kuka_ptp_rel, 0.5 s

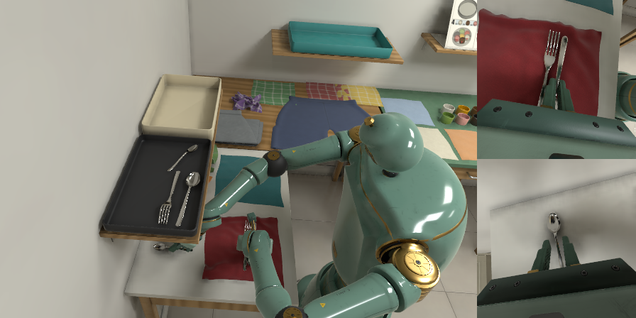R joints 91 -7 -98 41 -142 66 44, 720 23 30, 58 1 -81, 1 -100 -1, 24. L joints 100 31 -109 110 103 -48 -5, 444 5 33, -2 -53 -85, -100 5 0, 6. Torso joints 246. Base. Camera 519 647 1028, 0 -74 -68, -100 -5 5

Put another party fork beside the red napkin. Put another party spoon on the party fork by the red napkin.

R: PTP_REL {A1 -1.33, A2 -1.50, A3 -0.19, A4 -3.29, A5 -0.25, A6 -1.74, A7 -0.33}
L: PTP_REL {A1 -1.09, A2 -0.48, A3 -0.27, A4 -0.66, A5 -1.25, A6 0.62, A7 -0.02}
L: GRIP(6.0)
